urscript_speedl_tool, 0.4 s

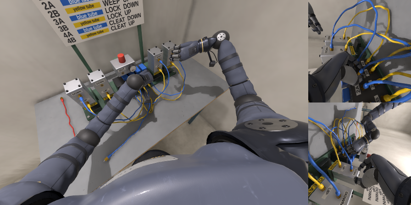R 107 355 526, -59 50 63, -73 0 -68, 12, tips 15 28 124, 15 66 125, 7 44 75, -10 40 66, -21 39 60. L -68 499 461, -39 78 49, -79 -1 -61, 11, tips 15 -28 124, 15 -65 125, 7 -44 74, -10 -40 66, -21 -39 60. Base. Camera 600, 0 85 53, 100 0 0

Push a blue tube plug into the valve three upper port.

speedl(in_tool([0.000, 0.000, 0.000, 0.00, 0.00, 0.00]), a=5) # right
rq_move(225) # right
set_thumb([0.000, 0.000, 0.000]) # right
set_index([0.000, 0.000, 0.000]) # right
set_middle([0.000, 0.000, 0.000]) # right
set_ring([0.000, 0.000, 0.000]) # right
set_little([0.000, 0.000, 0.000]) # right
speedl(in_tool([0.000, 0.000, 0.000, 0.00, 0.00, 0.00]), a=5) # left
rq_move(247) # left
set_thumb([-0.002, -0.015, 0.000]) # left
set_index([0.002, 0.016, -0.001]) # left
set_middle([0.000, 0.000, 0.000]) # left
set_ring([0.000, 0.000, 0.000]) # left
set_little([0.000, 0.000, 0.000]) # left
set_base([0.000, 0.000, 0.000])
